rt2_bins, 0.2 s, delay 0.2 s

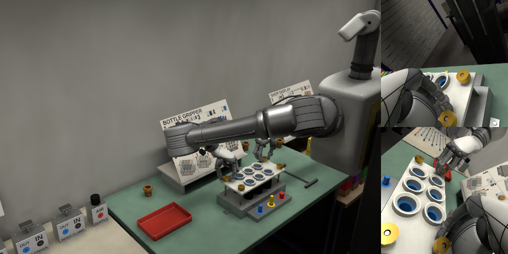R 486 -136 145, 0 0 -100, 36 93 0, 22, tips 15 31 134, 25 68 135, 7 70 135, -11 46 60. L 490 123 146, 0 -1 -100, 69 72 -1, 22, tips 15 -30 135, 26 -67 136, 6 -68 135, -11 -46 60. Base. Camera -432 1122 1016, 69 -59 -42, -66 -75 -1

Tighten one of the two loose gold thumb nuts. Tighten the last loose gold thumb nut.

0 128 128 128 127 128 144 194 128 127 128 128 129 128 128 128 128 128 128 128 128 128 128 128 128 139 193 128 129 128 128 127 128 128 127 128 128 128 128 128 128 128
